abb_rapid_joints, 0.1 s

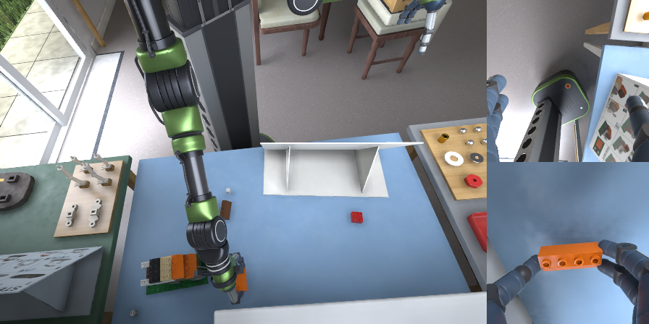R joints 27 9 49 23 -14 168, 507 -396 44, 17 13 -98, -85 53 -8, 58, tips 0 -35 145, 12 41 146, -12 40 147. L joints 54 -7 120 42 -107 105, 328 441 329, 0 0 -100, 82 -58 0, 126, tips 0 75 145, 12 -74 147, -12 -74 147. Torso joints 831. Base. Camera 634 -374 863, -46 24 -86, 60 79 -10
T_ROB_R: MoveAbsJ [27.1,9.1,49.2,23.4,-14.0,168.3], vmax, fine, tool0;
T_ROB_R: g_MoveTo 58.2;
T_ROB_R: Set_thumb [0.0,-35.1,144.7];
T_ROB_R: Set_index [11.5,40.7,146.4];
T_ROB_R: Set_middle [-11.5,39.8,146.6];
T_ROB_L: MoveAbsJ [54.3,-7.1,119.6,42.3,-106.7,105.3], vmax, fine, tool0;
T_ROB_L: g_MoveTo 126.1;
T_ROB_L: Set_thumb [0.0,75.2,145.4];
T_ROB_L: Set_index [11.5,-74.1,146.5];
T_ROB_L: Set_middle [-11.5,-74.1,146.5];
Set_torso [831.0];
Set_base [0.0,0.0,0.0];

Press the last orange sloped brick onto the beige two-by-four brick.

T_ROB_R: MoveAbsJ [28.1,2.2,63.9,22.9,-20.1,168.1], vmax, fine, tool0;
T_ROB_R: g_MoveTo 43.4;
T_ROB_R: Set_thumb [0.0,-20.8,142.0];
T_ROB_R: Set_index [11.5,31.4,145.8];
T_ROB_R: Set_middle [-11.5,20.7,143.6];
